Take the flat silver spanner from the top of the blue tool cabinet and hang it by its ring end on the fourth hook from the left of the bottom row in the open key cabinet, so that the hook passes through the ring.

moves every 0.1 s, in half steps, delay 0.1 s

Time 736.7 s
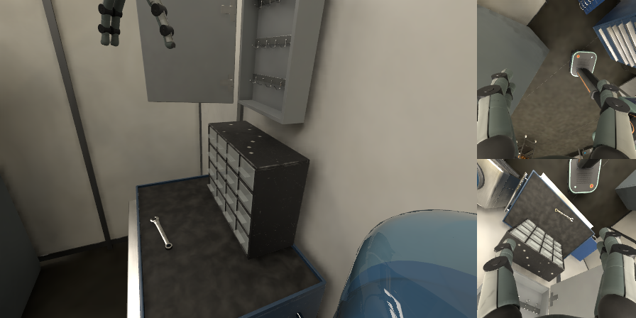C525 R450496371500600500407500538126t500425646i512574647m488574647e422455298 L239496452500600500592500462126t500575645i512426647m488426647e217468382

R500498496 L500498496
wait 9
R500504496 L500502498
R500514496e500516500 L500514498e500516500
R500528498e498532500 L500528496e500532500
R500542498e500544500 L500544496e498546500
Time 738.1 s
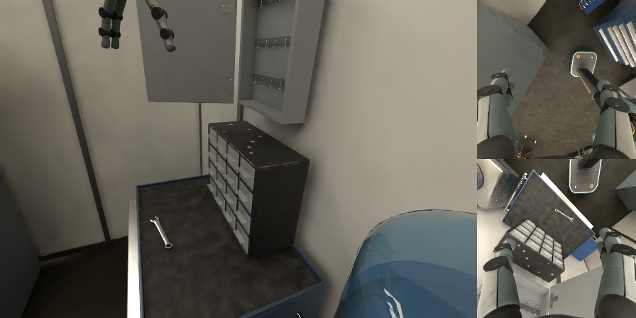C525 R450498371500600500407500538126t500425646i512574647m488574647e422456298 L239499452500600500593500462126t500575645i512426647m488426647e216469382

R500552498e506548496 L500552496e492552501
R500550496e504548496 L500550498e494550500
R500546496e502546498 L500544496e498546500
R500544496e500544500 L500542496e500544500
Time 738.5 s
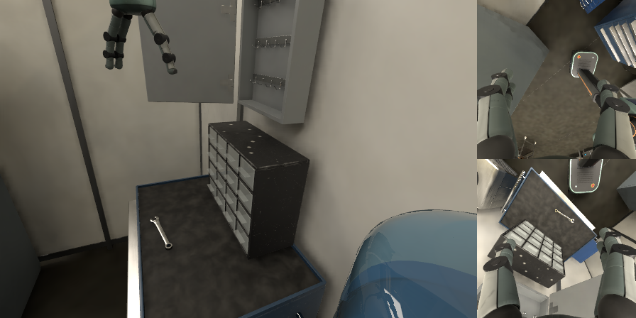C525 R450509371500600500407500538126t500425646i512574647m488574647e423465297 L239509452500600500593500462126t500575645i512426647m488426647e215479382

R500540496e500542500 L500540496e500542500
R500542496e500542500 L500540496e500542500
R500542496e500544500 L500542496e500544500
R500542498e500544500 L500542498e500544500
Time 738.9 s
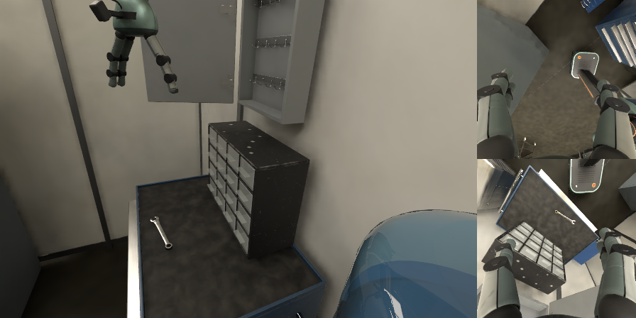C525 R450518371500600500407500538126t500425646i512574647m488574647e423474297 L239518452500600500593500462126t500575645i512426647m488426647e215488382

R500538498e498542500 L498538498e502540500
R500534498e494540502 L498532496e506536498
R500522496e492532505 L500522496e510526497
hold
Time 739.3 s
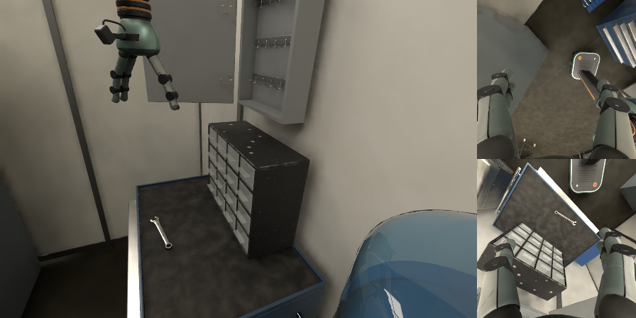C525 R450526371500600500407500538126t500425646i512574647m488574647e423483298 L239526452500600500593500462126t500575645i512426647m488426647e216496382

hold
hold
hold
hold
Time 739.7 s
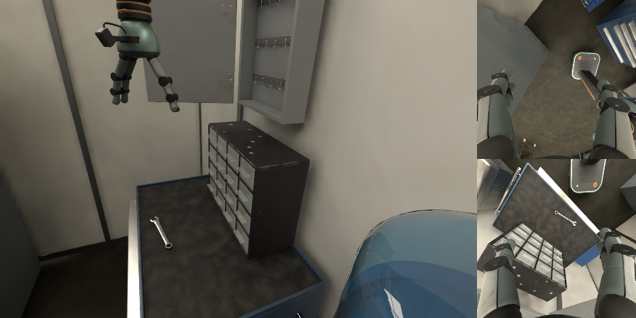C525 R450526371500600500407500538126t500425646i512574647m488574647e422485298 L239526452500600500592500462126t500575645i512426647m488426647e217498382

R498518502498496500500t500506500i500494500m500494500
R499538510496490500500t500512500i500488500m500488500
R501560516494484500500
R502576520494478500500t500510499i500490499m500490499
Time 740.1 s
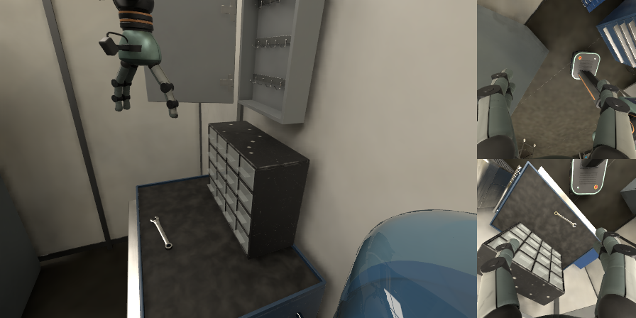C525 R450531372500600498406500534115t500433646i512565647m488565647e423485299 L239526452500600500593500462126t500575645i512426647m488426647e217498382

R500590520494474502500t500507500i500489500m500489500
R498598520494472502500t500506500i500489500m500489500
R495600518494470500500t500505500i500488500m500488500
R494600519496468500500t500506499i500489498m500489498
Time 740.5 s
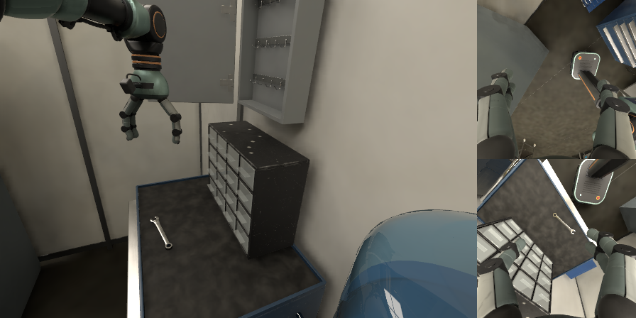C525 R450550377499600493401500516093t500442646i512553647m488553647e430488303 L239526452500600500593500462126t500575645i512426647m488426647e217498382

R491604517498466502500t500507500i500488494m500488494
R491602515500466502500t500508500i500488488m500488488
R491604513500466502500t500509499i500487486m500487486
R491604513502466502500t500509495i500489489m500489489
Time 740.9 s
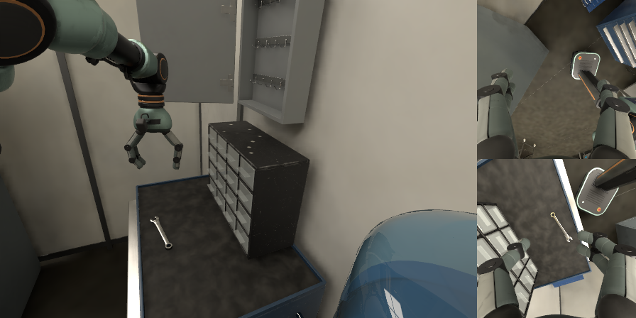C525 R448572381500600491400499492069t500450646i512537639m488537639e437491309 L239526452500600500593500462126t500575645i512426647m488426647e217498382

R489602513504466502500t500509492i500489494m500489494
R487602513506464502500t500510489i500491498m500491498
R489600513506466502500t500512488i500495500m500495500
R489602513506468502500t500510491i500496500m500496500
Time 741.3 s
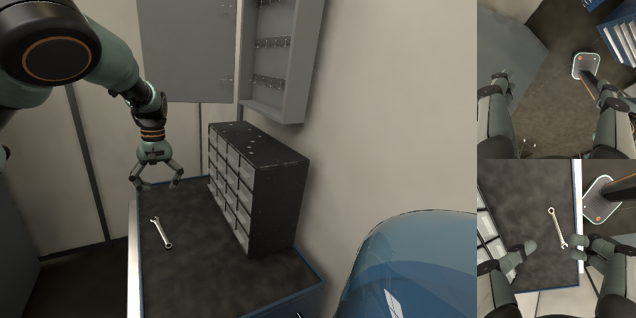C525 R446593384500600493406498467044t500463636i512524630m488524630e444497316 L239526452500600500593500462126t500575645i512426647m488426647e217498382

R491602513508470501500t500508495
R493600511508472501500t500506499
R495594506508478501500t500506500
R496586504506484500500
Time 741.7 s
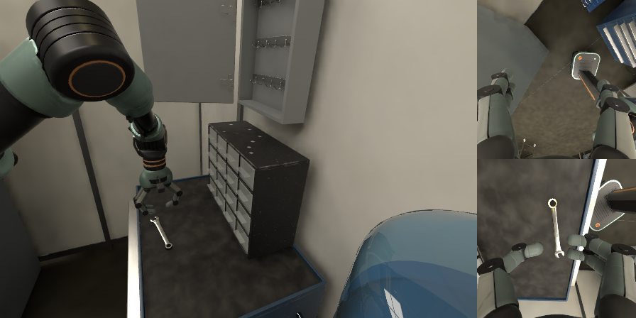C525 R445614387500600497414499448032t500473629i512522631m488522631e449503326 L239526452500600500593500462126t500575645i512426647m488426647e217498382

R498566502504492500500t500503500
R500550500502496500500
R500534498
R500520498
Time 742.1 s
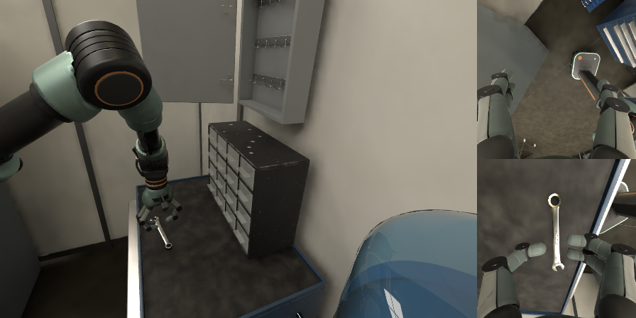C525 R444628388500600499418499443028t500477630i512522631m488522631e451508336 L239526452500600500593500462126t500575645i512426647m488426647e216498382

R500508498502500500500
hold
hold
hold
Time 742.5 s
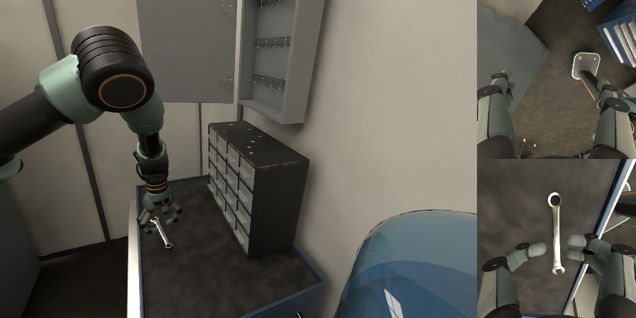C525 R444630388500600500418500443028t500477630i512522631m488522631e452509338 L239526452500600500593500462126t500575645i512426647m488426647e216498382

hold
R500498496
R500496496
hold
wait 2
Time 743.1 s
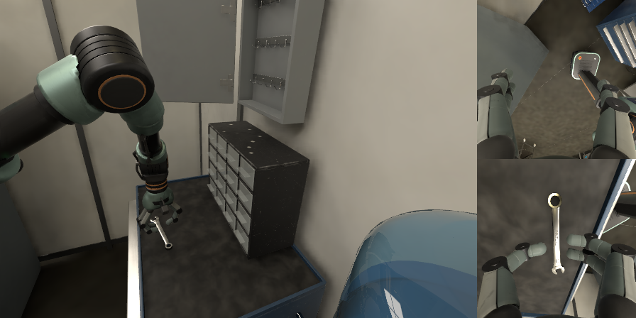C525 R444629387500600500418500443028t500477630i512522631m488522631e452509337 L239526452500600500593500462126t500575645i512426647m488426647e216498382

R496508498500502500500
R494516500500504500500
R494524502500504500500
R494526504500504500500
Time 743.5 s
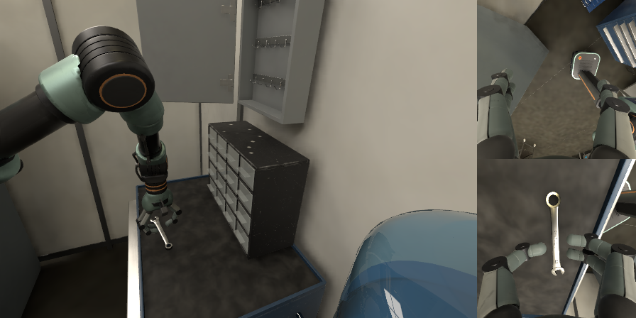C525 R444631388500600500417500444028t500477630i512522631m488522631e452509340 L239526452500600500593500462126t500575645i512426647m488426647e216498382

R494526502500504500500
R496524500
R498520498
R500514498
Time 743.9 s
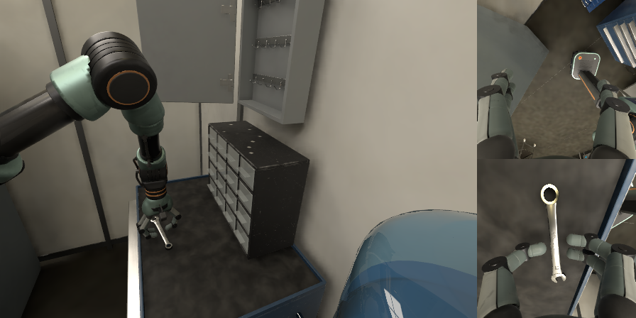C525 R443637389500600500415500447028t500477630i512522631m488522631e450510348 L239527452500600500593500462126t500575645i512426647m488426647e216498382

R500510498
R500506498
R500504498
hold
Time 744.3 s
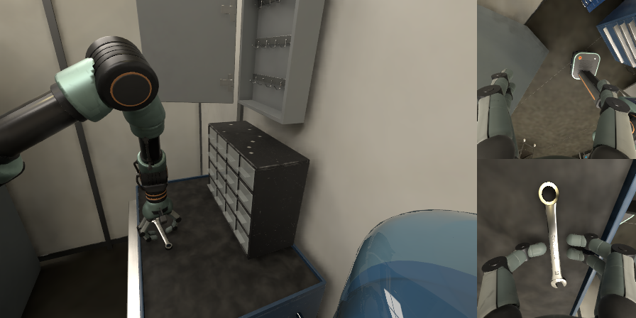C525 R443639389500600500416500446028t500477629i512522630m488522630e450511350 L239526452500600500593500462126t500575645i512426647m488426647e216498382

hold
hold
R500502498t500504501i500496501m500496501
R500500498t500504500
Ri500495500m500495500
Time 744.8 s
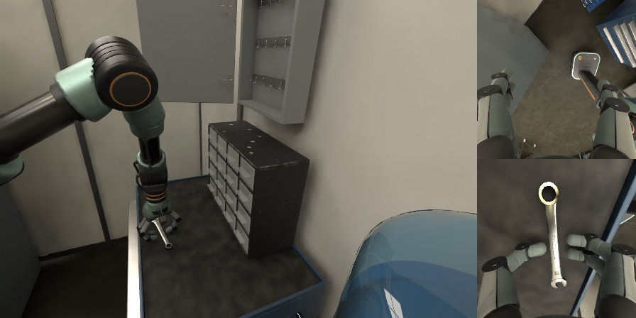C525 R443639389500600500416500446027t500477629i512521630m488521630e450511350 L239527452500600500592500462126t500575645i512426647m488426647e216498382

Rt500503500i500495500m500495500
Rt500503500i500495500m500495500
Ri500495500m500495500
Rt500503500i500495500m500495500
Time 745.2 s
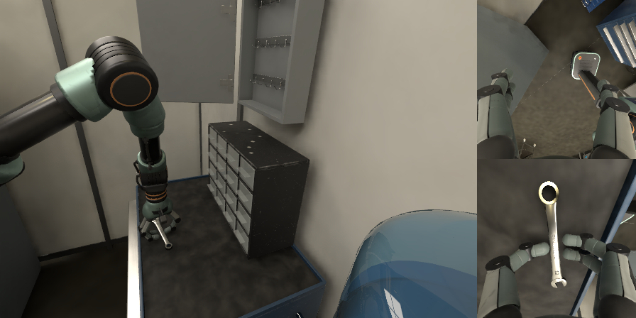C525 R443639389500600500416500446017t500482629i512515630m488515630e450511350 L239527452500600500593500462126t500575645i512426647m488426647e217498382

Rt500503500i500495500m500495500
Rt500504500i500495500m500495500
Rt500499500i500495500m500500501
Rt500501499i500500499m500499499
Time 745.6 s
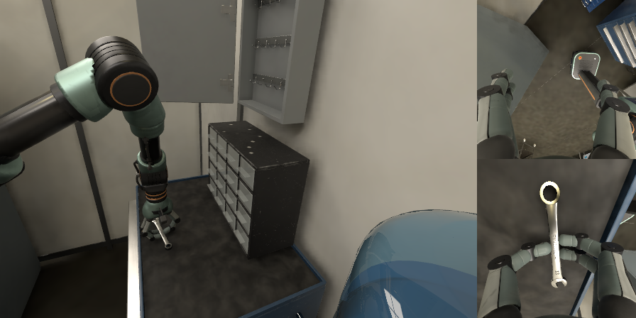C525 R443639389500600500416500446009t500484630i512510631m488511631e450511350 L239526452500600500593500462126t500575645i512426647m488426647e216498382

Rt500503498i500499498m500498498
Ri500500499m500499499
Rt500504499i500498500m500498500
R500496496
R500494496i500497499m500497499
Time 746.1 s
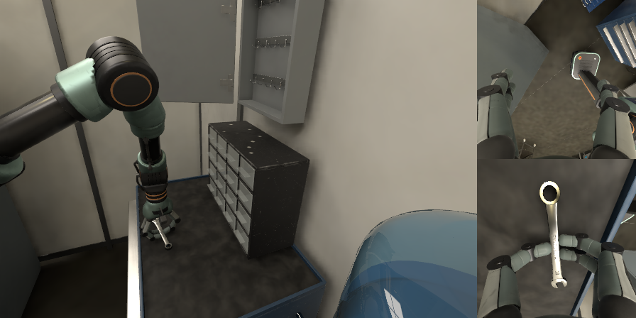C525 R443639389500600500416500446009t500485629i512510630m488511630e450511350 L239526452500600500593500462126t500575645i512426647m488426647e216498382

R500490496
R500486496
R500480498t500504498i500497499m500496499
R500476498
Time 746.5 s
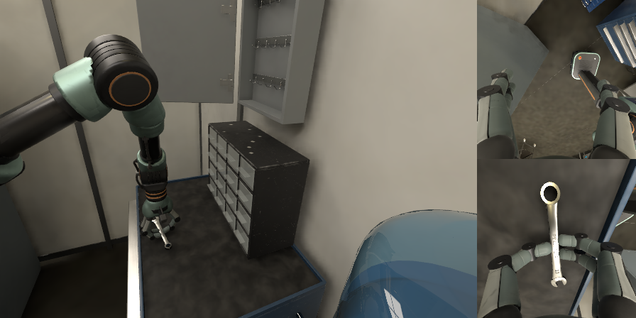C525 R443637389500600500416500446008t500485629i512510630m488510630e450511348 L239526452500600500593500462126t500575645i512426647m488426647e216498382

R500468498t500505497i500496498m500495498
R500466496t500506497i500495498
R500476498
hold
